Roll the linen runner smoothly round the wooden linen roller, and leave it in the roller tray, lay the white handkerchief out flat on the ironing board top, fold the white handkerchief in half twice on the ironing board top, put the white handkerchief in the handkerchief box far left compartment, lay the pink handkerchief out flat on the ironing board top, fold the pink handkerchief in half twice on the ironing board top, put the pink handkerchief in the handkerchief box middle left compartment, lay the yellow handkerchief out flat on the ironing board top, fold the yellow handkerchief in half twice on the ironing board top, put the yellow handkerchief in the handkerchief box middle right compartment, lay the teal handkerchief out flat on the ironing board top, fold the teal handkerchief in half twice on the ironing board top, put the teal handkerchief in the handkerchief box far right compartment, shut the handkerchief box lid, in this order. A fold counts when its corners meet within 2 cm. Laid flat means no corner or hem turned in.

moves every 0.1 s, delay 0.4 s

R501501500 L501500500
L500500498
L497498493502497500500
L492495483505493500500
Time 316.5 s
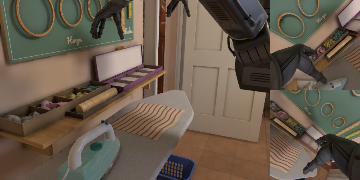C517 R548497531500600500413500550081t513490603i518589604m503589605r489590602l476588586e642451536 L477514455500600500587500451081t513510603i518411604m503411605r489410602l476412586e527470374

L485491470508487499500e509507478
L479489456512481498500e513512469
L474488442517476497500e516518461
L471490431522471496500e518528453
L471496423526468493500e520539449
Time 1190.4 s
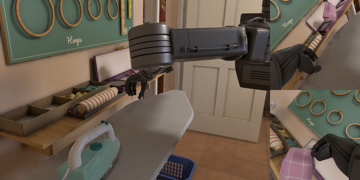C517 R505549564441581501419441503000t513536603i517548606m504546605r489541603l477543592e624536571 L500573474488598514564518425022t512478604i518444605m503443605r489443602l477441592e508514378

B520453499
B520452499
B517460500
B511474500
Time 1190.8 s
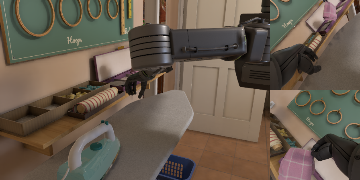C517 R505549567441581502419441502000t513536603i517548606m504546605r489541603l477543592e624536576 L500573477488598514564518425022t512478604i518444605m503443605r489443602l477441592e508514383

hold
hold
hold
hold
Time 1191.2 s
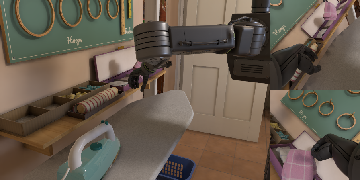C517 R508550590441581501420441503000t513536603i517548606m504546605r489541603l477543592e627536596 L503573500488598513564517425022t512478604i518444605m503443605r489443602l477441592e510514403

hold
hold
hold
hold
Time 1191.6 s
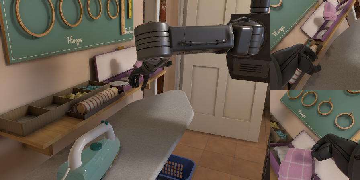C517 R509549591441581501420441502000t513536603i517548606m504546605r489541603l477543592e627536599 L503573501488598514564518425022t512478604i518444605m503443605r489443602l477441592e511514406

L501501499
hold
hold
hold
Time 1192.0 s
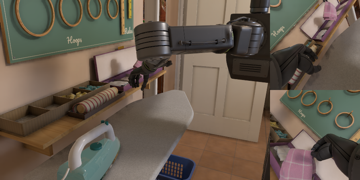C517 R509550592441581501419441503000t513536603i517548606m504546605r489541603l477543592e627536599 L503573502488598513564518425022t512478604i518444605m503443605r489443602l477441592e511514406

hold
hold
hold
hold
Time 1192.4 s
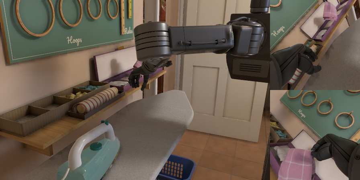C517 R509550592441581501419441503000t513536603i517548606m504546605r489541603l477543592e627536599 L503573502488598514564518425022t512478604i518444605m503443605r489443602l477441592e511515406

hold
hold
hold
hold
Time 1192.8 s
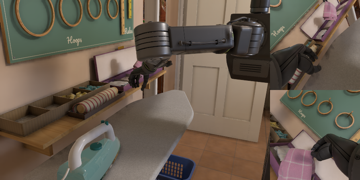C517 R509549592441581501419441503000t513536603i517548606m504546605r489541603l477543592e627536599 L503573502488598514564518425022t512478604i518444605m503443605r489443602l477441592e511515406

hold
hold
R493496502500500501500
R484491505
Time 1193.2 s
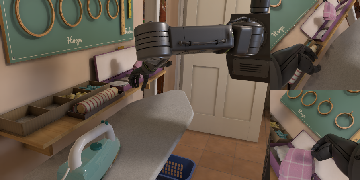C517 R509549592441581501419441503000t513536603i517548606m504546605r489541603l477543592e627536599 L503573502488598514564518425022t512478604i518444605m503443605r489443602l477441592e511515406

R477488508500500502500
R473488509
R472491509501500502500
R472494509501500502500
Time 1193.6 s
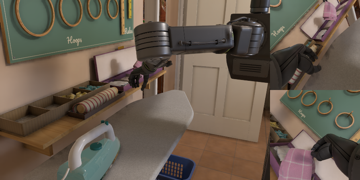C517 R508549592441581501420441503000t513536603i517548606m504546605r489541603l477543592e627536599 L503573502488598514564518425022t512478604i518444605m503443605r489443602l477441592e511515406

R470497509502498502500
R468501509503497502500
R465503510504495502500
R463506510505495502500
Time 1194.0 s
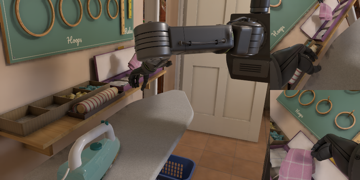C517 R500546594440580501420440503000t513536603i517548606m504546605r489541603l477543592e620534598 L503573502488598514564518425022t512478604i518444605m503443605r489443602l477441592e511515406

R461507511506495502500
R461508510506495502500
R463510509506494502500
R467511507505494502500
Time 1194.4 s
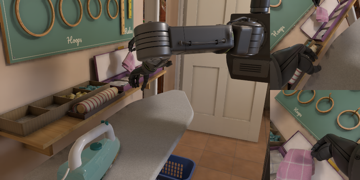C517 R491546597438579501421438499000t513536603i517548606m504546605r489541603l477543592e610532596 L503573502488598514564518425022t512478604i518444605m503443605r489443602l477441592e511515406

R473513505505494502500
R481514503505495502500m500495498
R490515501504496502500
R497516500502497502500
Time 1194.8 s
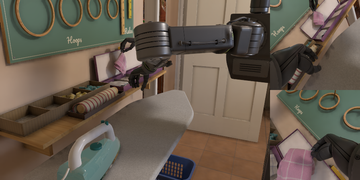C517 R478548601437578502423437490000t513536603i517548606m504546605r489541603l477543592e597533590 L503573502488598514564518425022t512478604i518444605m503443605r489443602l477441592e511515406

R502515501501497501500
R505515501
R507514501500498501500
R508513502500498502500
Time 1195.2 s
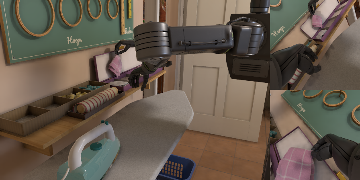C517 R471551602436577501425437483000t513536603i517548606m503546605r489541603l477543592e586535581 L503573502488598514564518425022t512478604i518444605m503443605r489443602l477441592e511515406

R511512503500496502500
R514511504500494503500
R517509505500493504500
R520509506500492505500
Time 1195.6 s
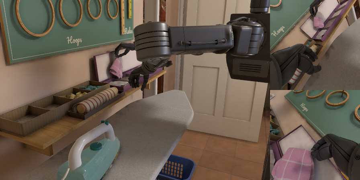C517 R471556603435576500426436480000t513536603i517548606m503546605r489541603l477543592e585537579 L503573502488598514564518425022t512478604i518444605m503443605r489443602l477441592e511515406

R521509506500493505500
R521510505499493505500
R520510504499494505500
R519511504499494505500
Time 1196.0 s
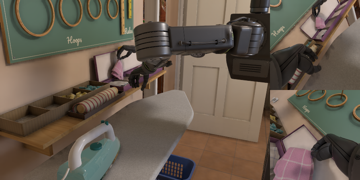C517 R475559604433574497428434476000t513536603i517548606m503546605r489541603l477543592e587540580 L503573502488598514564518425022t512478604i518444605m503443605r489443602l477441592e511515406

R518511504499494505500
R517511504499495504500
R513508502500496503500
hold
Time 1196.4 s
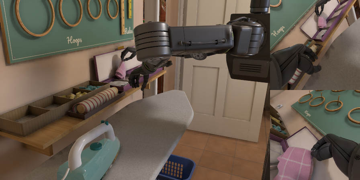C517 R481562605430570491434430472000t513536603i517548606m503546605r489541603l477543592e590544581 L503573502488598514564518425022t512478604i518444605m503443605r489443602l477441592e511515406

hold
hold
hold
hold
